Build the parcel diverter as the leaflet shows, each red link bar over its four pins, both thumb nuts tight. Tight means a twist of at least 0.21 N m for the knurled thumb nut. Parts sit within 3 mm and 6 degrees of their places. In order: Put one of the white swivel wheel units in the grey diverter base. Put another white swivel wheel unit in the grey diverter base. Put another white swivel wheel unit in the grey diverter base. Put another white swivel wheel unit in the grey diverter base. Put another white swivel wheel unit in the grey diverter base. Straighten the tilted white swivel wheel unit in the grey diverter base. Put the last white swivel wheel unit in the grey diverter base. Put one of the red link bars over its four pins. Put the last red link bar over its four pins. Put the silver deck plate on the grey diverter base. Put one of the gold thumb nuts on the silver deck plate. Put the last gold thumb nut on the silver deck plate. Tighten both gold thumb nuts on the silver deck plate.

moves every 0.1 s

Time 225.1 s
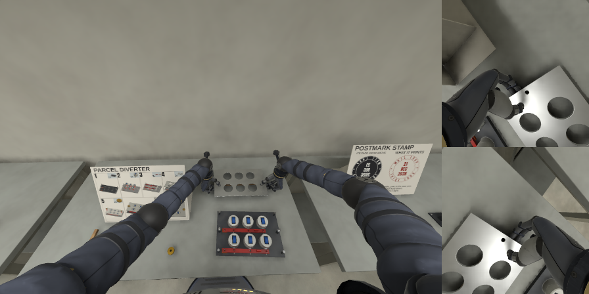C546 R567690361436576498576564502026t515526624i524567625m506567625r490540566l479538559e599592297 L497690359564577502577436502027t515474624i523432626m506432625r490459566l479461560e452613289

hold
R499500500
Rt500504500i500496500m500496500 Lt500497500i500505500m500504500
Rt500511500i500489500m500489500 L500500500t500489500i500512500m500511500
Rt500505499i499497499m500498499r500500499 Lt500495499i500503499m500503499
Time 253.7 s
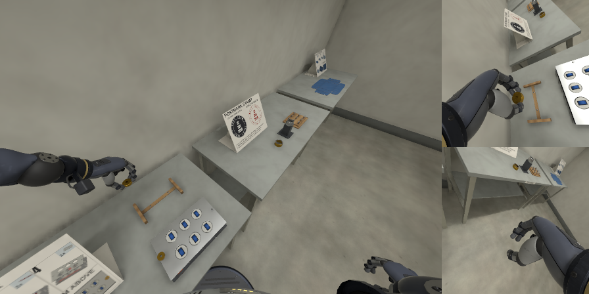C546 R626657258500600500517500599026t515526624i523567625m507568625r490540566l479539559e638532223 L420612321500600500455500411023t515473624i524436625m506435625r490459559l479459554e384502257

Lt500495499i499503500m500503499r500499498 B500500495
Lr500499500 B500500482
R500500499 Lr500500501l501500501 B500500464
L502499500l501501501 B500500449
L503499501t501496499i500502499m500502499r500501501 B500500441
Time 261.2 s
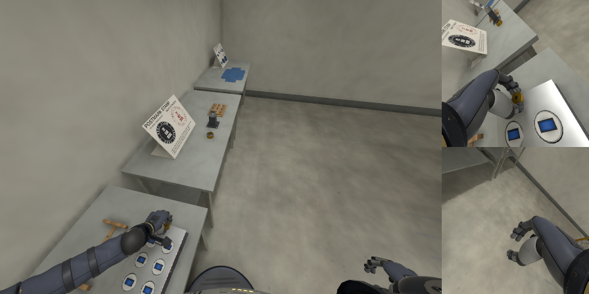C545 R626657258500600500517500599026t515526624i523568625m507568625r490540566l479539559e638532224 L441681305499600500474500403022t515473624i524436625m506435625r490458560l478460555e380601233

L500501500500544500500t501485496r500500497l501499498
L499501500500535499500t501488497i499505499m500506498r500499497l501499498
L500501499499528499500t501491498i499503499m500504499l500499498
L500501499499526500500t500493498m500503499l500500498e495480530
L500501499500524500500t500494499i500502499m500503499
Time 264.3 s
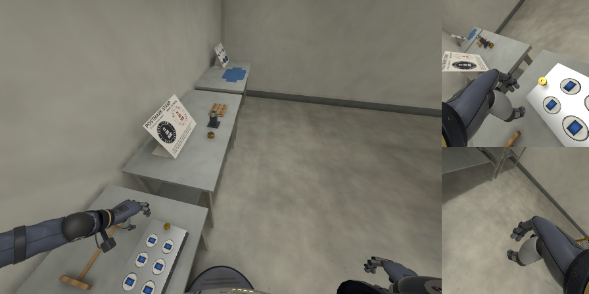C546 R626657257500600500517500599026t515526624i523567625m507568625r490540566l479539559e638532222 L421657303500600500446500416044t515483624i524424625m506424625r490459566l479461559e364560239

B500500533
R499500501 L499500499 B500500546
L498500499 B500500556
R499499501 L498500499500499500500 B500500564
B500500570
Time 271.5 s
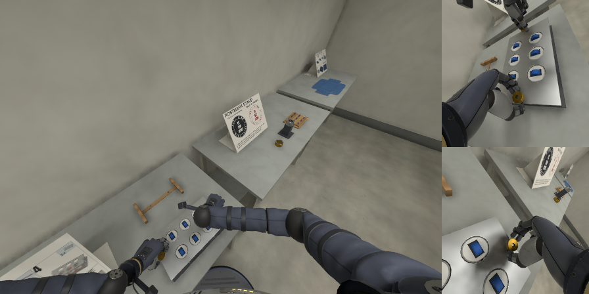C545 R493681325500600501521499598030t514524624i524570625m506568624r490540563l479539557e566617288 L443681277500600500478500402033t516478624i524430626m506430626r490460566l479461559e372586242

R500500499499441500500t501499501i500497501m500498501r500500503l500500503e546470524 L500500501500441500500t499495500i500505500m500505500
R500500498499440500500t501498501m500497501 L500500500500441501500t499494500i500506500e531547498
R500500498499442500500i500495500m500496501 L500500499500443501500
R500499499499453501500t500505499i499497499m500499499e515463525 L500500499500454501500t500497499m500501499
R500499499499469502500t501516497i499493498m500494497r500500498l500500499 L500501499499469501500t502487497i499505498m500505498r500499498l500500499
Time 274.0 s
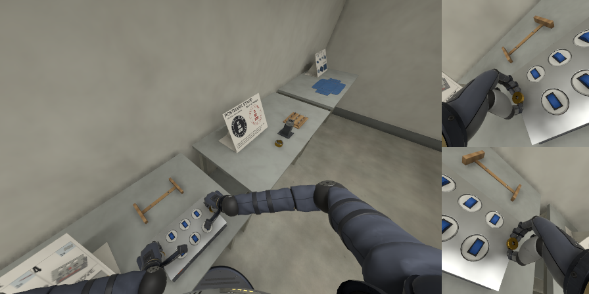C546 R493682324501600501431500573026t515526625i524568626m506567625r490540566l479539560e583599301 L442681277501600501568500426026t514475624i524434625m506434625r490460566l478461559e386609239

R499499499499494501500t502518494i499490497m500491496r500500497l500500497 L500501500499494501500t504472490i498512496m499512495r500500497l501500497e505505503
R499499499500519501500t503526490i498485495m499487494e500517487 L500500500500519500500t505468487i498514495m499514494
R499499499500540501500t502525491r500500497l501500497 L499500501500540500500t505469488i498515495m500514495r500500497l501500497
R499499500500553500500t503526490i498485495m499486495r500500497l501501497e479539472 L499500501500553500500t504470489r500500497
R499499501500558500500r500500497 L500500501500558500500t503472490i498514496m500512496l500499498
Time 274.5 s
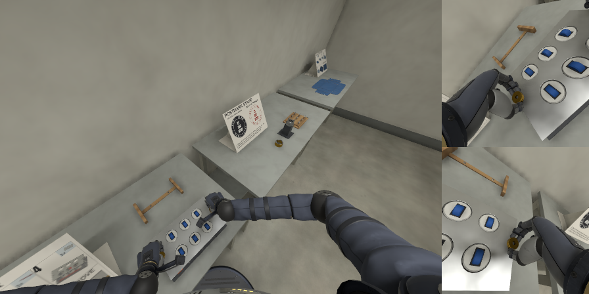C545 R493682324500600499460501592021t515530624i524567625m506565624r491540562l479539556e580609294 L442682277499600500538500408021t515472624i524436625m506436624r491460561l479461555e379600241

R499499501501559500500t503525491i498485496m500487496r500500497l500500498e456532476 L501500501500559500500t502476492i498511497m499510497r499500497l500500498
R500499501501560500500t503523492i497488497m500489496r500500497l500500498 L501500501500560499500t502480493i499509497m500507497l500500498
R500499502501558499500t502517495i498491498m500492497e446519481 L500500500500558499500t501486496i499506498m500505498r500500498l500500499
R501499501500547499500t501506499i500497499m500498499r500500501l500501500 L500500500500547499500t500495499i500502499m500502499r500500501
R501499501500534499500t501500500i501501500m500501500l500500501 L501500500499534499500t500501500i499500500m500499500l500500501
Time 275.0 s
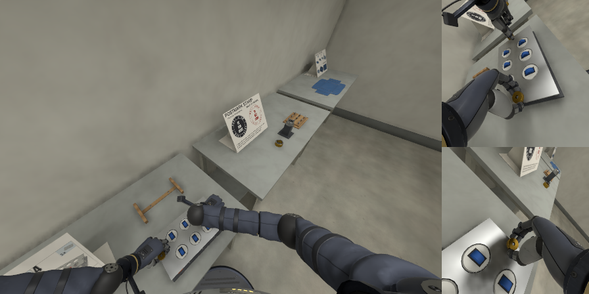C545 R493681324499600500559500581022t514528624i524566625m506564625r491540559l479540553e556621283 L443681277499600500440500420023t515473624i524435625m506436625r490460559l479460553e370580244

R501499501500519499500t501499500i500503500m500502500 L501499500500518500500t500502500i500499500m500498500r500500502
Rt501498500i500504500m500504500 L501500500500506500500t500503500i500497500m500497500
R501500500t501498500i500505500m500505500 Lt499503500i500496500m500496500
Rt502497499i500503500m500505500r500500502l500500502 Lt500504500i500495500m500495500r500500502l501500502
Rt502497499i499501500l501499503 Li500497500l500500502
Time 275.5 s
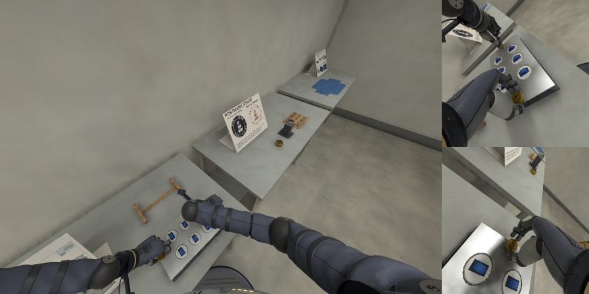C546 R493681324500600500571500570032t514523624i525571625m506570625r491540561l479540555e550622281 L443681277499600500428500431032t515477624i524430625m506431625r490460561l479461555e369578245

R499500500500496500500t501498500i499500500 L500500500500496500500t500501500r500500502
R499500500500485500500r500500502l500499502 L500500500500485500500r500500502l500500502e501504497
R500499500500472500500l500500502 L501499500500472500500m501500500r500500502
R501499500500457501500r499500502e542490516 L501499501500457500500r500500502l500500502
R501500500500446501500r499500502 L501500500500446500500r500500502l500500502
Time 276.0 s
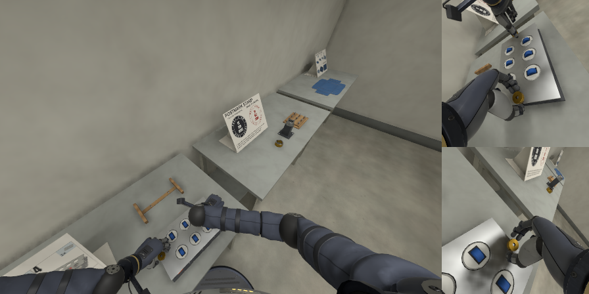C546 R493681324500600500537500593035t515521624i524571625m506571625r490540564l479539558e562620285 L443682277500600499462499407035t515478624i524429625m506429625r490460564l478461558e371583243

R501500500500442500500l500500501e551476523 L501500500501442500500e520541496
R500500500500442500500t500505500i500495500m501496500l500500501 L500500500501442501500t500495500i500504500m500504500
R499500500499442501500r500501501e537463526 L499500500500442501500
R499500499499445501500t500505500i500495500m500496500 L499500499499445501500i500504500
R501499500500456501500t500504500i500497500m500496500 L500500499499456501500t500501500i500504500m500504500
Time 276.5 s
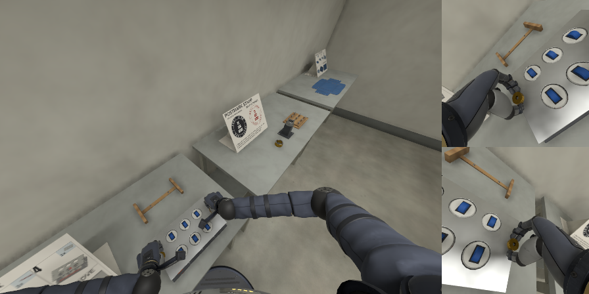C546 R492682324501600501435500576026t515526624i524567625m507568625r490540566l479539560e583603298 L442682277501600500564500423028t514476624i524433625m506432625r490460566l478461559e384606240

R501499501499474501500t500507498i499496499m500497499 L500500500500473501500t501495499i500501500m500501500e518520500
R500499501499500501500t501519494i498489497m500492497r500500497l500500498e500497503 L500500500500500501500t502484496i499505498m500505498r500499498l501500498
R499500500500524500500t503530488i498483494m499486494l501500497e498520486 L500500500500524501500t503471490i498512496m499512495r500500497
R499499500500543500500r500500497 L499500501500543500500t504466487i498515495m499515494l501500497
R499499501500554500500i497483495m499486495r500500497l501501497e477539471 L499500501500554500500t503468487r500500497
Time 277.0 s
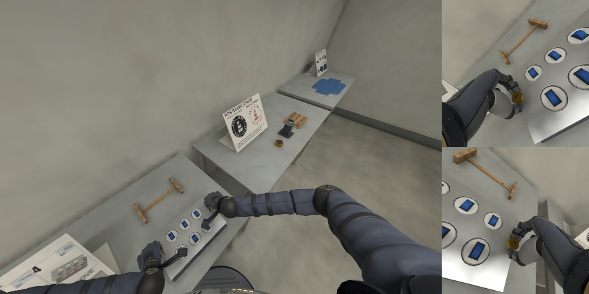C546 R492681324500600500446500584021t515529623i525565625m506565624r490540563l479539557e582606296 L442681277500600500554500416021t515472624i523436624m506435624r490460563l479461557e382604241

R499499501501558500500t503527490i497484495m500487495 L499500501500558500500t503468487r500500497l500500498
R500499501501559500500t503525491i497485495m500488495r500500497l500500498e455530476 L500500502500559500500t503469488i498513496m500513495r500500497l500500498
R500500501500559500500t503521493i498488496m500491496r500500497l500500498 L500500502500560500500t502472489i498512496m500511495r500500497l500499498
R500500501500555499500t502513496i498493498m500495498r500500499 L500500501500556499500t501482494i499507498m500507497r500500499l500500499
R501499501500544499500t500503499i500499500m500499500r500500501l500500501e456508487 L500499501500544499500t500495499i500502500m500502500r500500501l500500501
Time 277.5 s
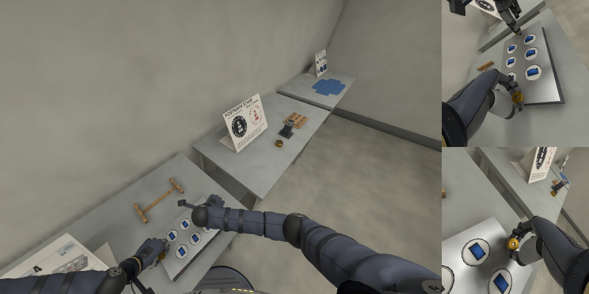C545 R493682324499600500540501592021t515528624i524565625m506564624r490540559l479540554e559621283 L443682277499600500459500409021t515472624i523436624m506436624r491460559l479460554e370582243

R501499501500527499500t500499500i500501500m500501500 L500499501500527499500t500501500i500499500m500499500
R501500501500501499500t500499500i500502500m500502500 L500500501500501500500t500502500i500498500m500498500
R501499500501476500500t501498500i500504500m500504500 L501500501500477500500t499503500i500497500m500496500e503510497
R501499500501457500500t501496500i500506500m500506500r500500501e541491515 L502500500500458500500t499503500i500496500m500496500
R501500500500446500500t500496500m500504500r500500502l500500502 L501500500500446500500
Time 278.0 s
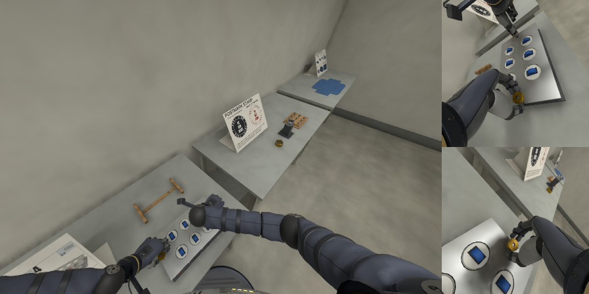C546 R493681324500600501546499589028t515524624i524568625m506568625r490540561l478540555e562620284 L443682277500600500453500412029t515476624i524432625m506432624r491460561l479460555e371583243

R500501500499442500500t500497500r500501503e551476523 L500500500500442500500i500500499
R500500499499441500500t500505500i499495500m500496500r500500504l500500504 L500500500500442500500t500495500i500503501m501503501r499500505l500501505
R499500499499441500500t500505500e538463527 L500500500500442501500i500502501e532547497
R499500499499444501500t500505500i500495500 L500500499500445501500t500500501i500503501m500504501
R500499500499456501500t500504500i500496500m500496500r500500501 L501500499500456501500t501498500i500501500m499500500r500499501
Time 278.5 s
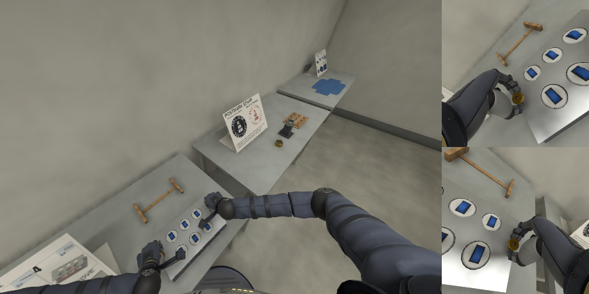C546 R492682324501600500435501576026t515526624i524567625m506567625r490540565l478539559e583603298 L442682277501600501564500423028t514476625i524433626m507434625r490460566l478461560e384606240

R501499500500474501500t501507498i500496499m500497499 L501500500499474501500t502488497i499505498m499504498r500499499l501499498
R500499500500499501500t502520494i498489497m500492497r500500498l501500498e501498501 L500500500499500501500t503475493i499511497m500511496r500500497e501501503
R500499500499523501500t503531488i498484494m500487494r500500497e498519486 L499500500500524501500t503474491i499512496m500512495r500500497l501500497e485484506
R499499500500543500500t503529489r500500497l501500497 L499500500500543500500t503472490i498513496m500513495r500500497l501500497
R499499500500554500500t503529489i497483495m499486495r500500497e475539471 L500500501500554500500t502471489r500500497
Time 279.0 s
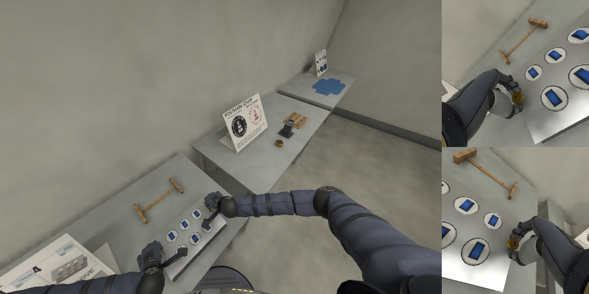C546 R492682324500600500446500584021t515529624i525565625m507565624r490540563l479540557e582607295 L442682277500600500554500416021t516472624i524436625m506436624r490460562l479461557e382604240

R499499501501558500500t503527490i497484495m499487495r500500497l501500498 L500500501500559500500t501473490i498511496m500511495r500500497l500500498
R500500501501559500500t503525491i497485495m499488495r500500497l500500498e454530477 L500500501500560499500t501476492i499510497m500510496r500500497l500500498
R500500501500559500500t503521493i498489497m500491497r500500497l500500498 L500500501500559499500t501479493i499509498m500509497l500500498
R500500501500555499500t502513496i498493498m500495498r500500499 L500500501500555500500t500486496i499506498m500505498e485465509
R501500500500544499500t500503500i500498500m500499500r500500501l500500501 L500500500500545500500t500497499i499501499m500501499r500500501l500500501
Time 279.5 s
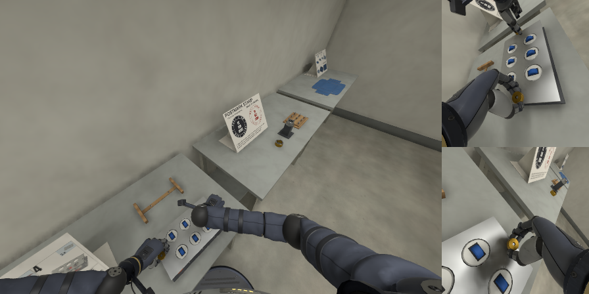C545 R493682324499600500549501587021t515528624i524565625m506564624r491540559l479540554e558621282 L443682277499600500451500413022t516472624i524436625m506435625r490460559l479460553e370582244

R501500500500526499500t500499500i500501500m500501500 L501500501500528499500t500501500i500499500m500499500
R501499500500500499500t500499500i500502500m500502500 L501499500500501499500t500502500i500498500m500498500
R500499501500476500500t500498500i500504500m500504500e523495510 L500500500500477500500t499503500i500497500m500496500
R500500501500457500500t500496500i500505500m500505500r500500501l501500501 L501500500500458500500t499504500i500495500m500495500r500500501l501500501
R501500500500446500500t500496500r500500502l500500502e551483520 L502499500500446500500i499494500r500500502l500500502
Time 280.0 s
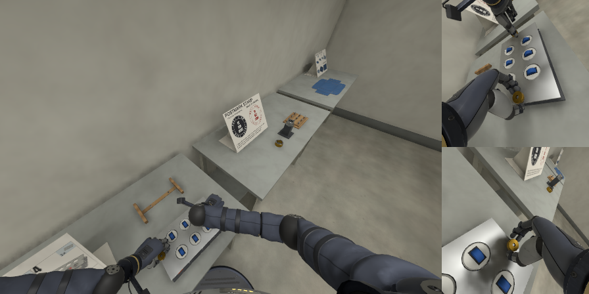C546 R493682324500600500538500593030t515524624i524569626m506569625r491540561l479540556e561620284 L443682277500600500462500408030t516477624i524432625m506431624r490460560l478461555e371584243

R501500499500441500500t500496500r500501503 L501500500500442500500i500497501m500497501l500500503e520540497
R500500499500440500500t501506500i499494500m501496501r499500504l500499503 L500500500500442500500t500494500i500503501m500504501r500500505l500500504
R499500499499441501500t501506500m501496501e539464527 L500500500500442501500t500494500i500504500
R499499499499445501500t500506500i500494500m500496500 L500500499500445501500i500506500m500505500
R500499500499456501500t500503499i500498499 L500500499500456501500t500495499i500503499m500502499
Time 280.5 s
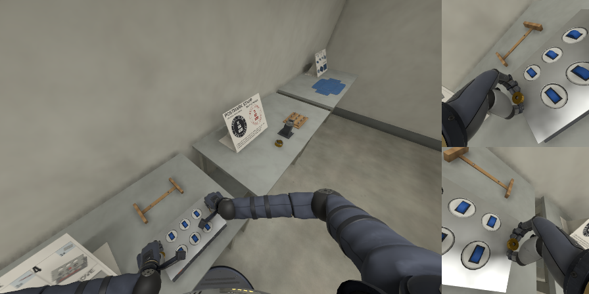C546 R492682324501600500436500576026t516526625i524566626m506567626r490540566l479539559e583604297 L442682277501600500564500423027t514475625i524432625m506434625r490460566l478461559e384606239

R500499500499473501500t500514496i499492497m500493497r500501498l500501499 L501500500500474501500t502484496i499507498m500506497r500499498l501500498e519519500
R500499500500499501500t502525492i498487496m500489496r500500497l501500497 L501500501499500501500t503472490i498512496m499511495r500500497
R499499500500523501500t502528490i498485495m500487495l501501497e498520485 L500500501500524500500t505468487i498515495m499514494r500500497l501500497
R499499500500542500500m499488495r500500497 L499500501500543500500r500500497
R499499500500554500500t502519494i498489497m499491497r500500497l501501498e475538472 L499500502500555500500t504470488i498515495m500514494r500500497l500500498
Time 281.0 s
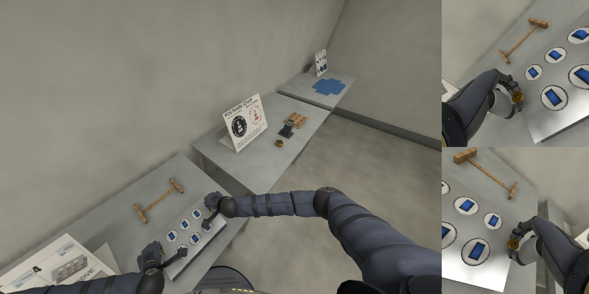C546 R492682324500600500446500584021t515529624i525565625m506565625r490540562l479540556e582607295 L442682277500600500554500416021t515471624i524435625m505436624r490460563l479460556e382604240

R500499501500558500500l500500498 L500500502500559500500t503472489m500513495r500500497l500500498
R500500501501559500500r500501497l500500498e454530475 L500500502500560500500t503474491i498513496m500511496r500500497l500500498
R500500501501559499500t503517495i498490497m500492497l500500498 L501500501500560500500t502478492i498510497m500509497r500500497l500499498
R501500501500555499500t502511497i499494498m500495498r500500499 L501500501500556499500t501485496i499507498m500505498r500500499l500500499
R501499500500544499500t500503500i500499500m500499500r500499501l500500501e457508487 L501500500500545499500t500496499i500502499m500501499r500500501l500500501e491475510
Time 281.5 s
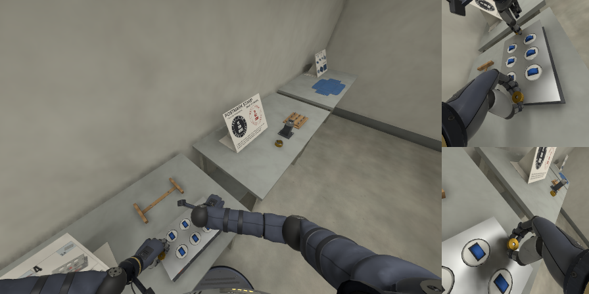C545 R493682324499600500540500591021t515528624i524565625m506565625r490541559l479540553e558622281 L443682277499600500459500409021t515472624i523435625m506436624r491460559l479460554e370582243

R501499500500530499500t499500500i500502500m500502500 L501499500500531499500t500501500i500499500m500499500
R501500500500515499500t500499500i500503500m500503500 L501499500500516499500t500502500i500498500m500498500
Rt500498499i500504500m500504500 Lt500503500i500497500m500497500
Rt501496499i500505500m500505500r500500501l501500501 Lt500504500i500495500m500495500r500500501l500500501
Rt501496500r500500503l501499502 Lt500504500m500495501r500500503l501501502
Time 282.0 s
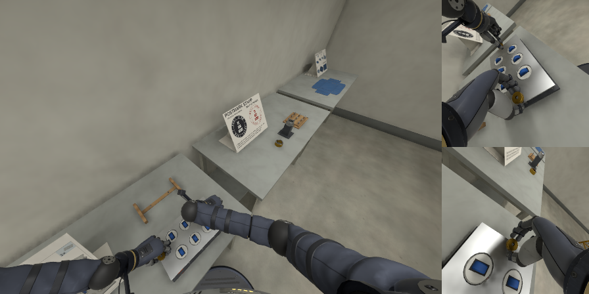C546 R493682324500600500572500570030t514524624i525570625m506569625r490540560l478540555e550623279 L443682277500600501428501431030t515476624i524431625m505432624r491460560l478460555e369578246

Rr500501503l501499504 L500500501t500502500i500498501m501497501r500499503l501501503
R499500501500493500500t500499500i499501500r500501503 L500500501500493500500i500499501m501498501r500499503
R499500501500481501500r500500502 L500500500500482500500r500500502l500500502
R499499500500467501500t500501500r500500502l500500501e533495511 L501500500500467500500r499500502
R500499500500453500500r500500502l500500501 L501500500500453501500r499500502l500500502
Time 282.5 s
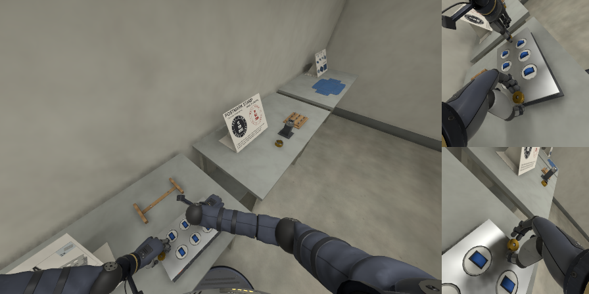C546 R493682324500600500556500583035t515521624i524572625m506571625r490540564l479539559e558622281 L443682277500600500443500418035t515478624i524428626m506428625r491460564l479461558e370582243

R501501500500444500500e552482521 L501500500500445501500l500500501e516535496
R501501500500442500500 L500500500500442500500r500500501
R500500499499442500500t500504500i500495500m500496500e545469525 L500500501500441500500t500495500i500506500m500505500
R499500499499441501500 L499500500500441501500
R500499500499448501500t500504500i500495500m500496500e524460529 L499500499500448501500i500506500m500506500e533540497
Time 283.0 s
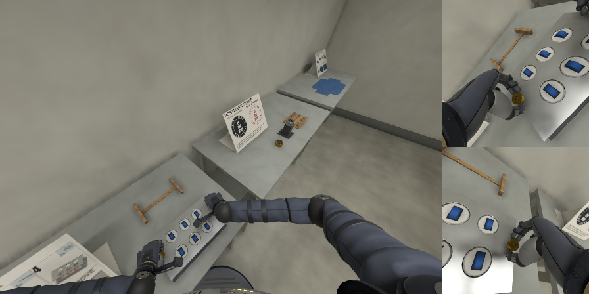C546 R492682324501600501456500590030t515524624i523569625m506569625r490540566l479539559e581608294 L442682277501600500544500410030t515476624i524431626m506431626r490460566l479461560e382603240

R501498500499460501500t500504500i500496500m500496500 L500500499500460501500i500502499m500501499
Ri500499500m500499500 Lt502486497i499505498m500505498r500500498l500500498
R500500501499508501500t501516496i499493498m500494498r500500498l500501498 L500500500499508501500t503475492i498511496m499510495r500500497l501500497
R499500500500531500500t502527490i498487496m500489495r500500497l501500497e496528479 L500500501500531501500t504468488i498514495m499514494r500500497
R499500500500547500500t503529488i498486495m500488494r500500497l501500497 L499500501500547500500t503470488i498514495r500500497l501499497
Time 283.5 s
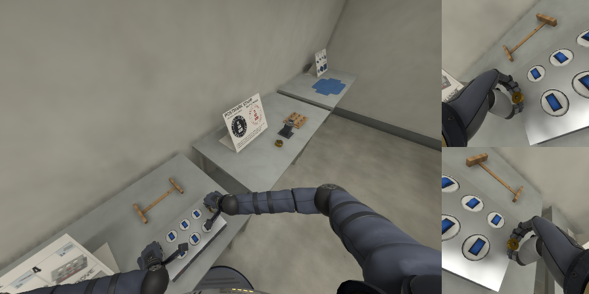C546 R492682324500600500435501576022t515528624i524566625m506565625r490540564l479539558e583604296 L442682277500600500564500423021t515472624i523436625m506436624r490460563l479461557e385607240

R499500501501555500500t503528490i498484495m500486495r500500497l501500497e471538471 L499500501500556500500t503469488i498516495m500514495r500500497e467456507
R499500502501558500500t503526491r500500497 L499500502500559500500t502471489r500500497l500500498
R499500502501559500500t503525491i498485495m499487495r500500497l500500498e451527476 L500500502500559499500t502473490i498514496m500512495r500500497l500500498
R500500501500560500500t503522493i498489497m499491497r500500497l500500498 L500500501500559499500t501477492i498510497m500509496l500500498
R500500501500553499500t502512497i499495498m500495498r500500499l500500499 L500500500500553500500t501488497i499505499m500505499r500500499l500500499
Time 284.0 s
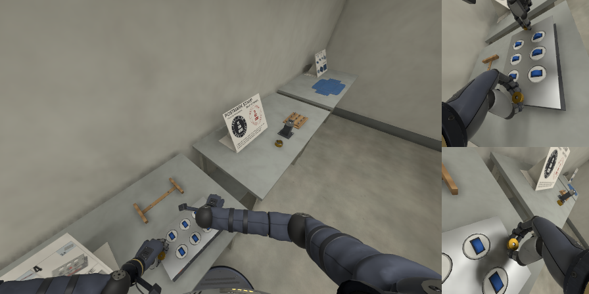C545 R492682324499600500537500593021t514528624i524564625m505564625r490540560l479539554e562621282 L443682277500600500463500407021t515472624i524437625m506436624r490460559l479460553e371584243

R501500500500540499500t500501500i499500500m501500500r500500502l500500501e459505491 L500500500500541500500t501500500i500500499m500501500r500500502l500500501
Rt500499500i500501500m501502500r500500502e482498503 Lt500501500i500499500m500499500r500500502
R501500501500493499500t500498500i500502500m500503500 L500500500500493499500t499502500i500498500m500498500
R500500500500469500500t500497500i500504500m500504500 L500500500500470500500t499503500i500497500m500496500e504513495
R500500500500452500500t500496500i500505500m500504500r500500501l501500501 L501500500500453500500t499505500i500495500m500494500r500500501l501500502
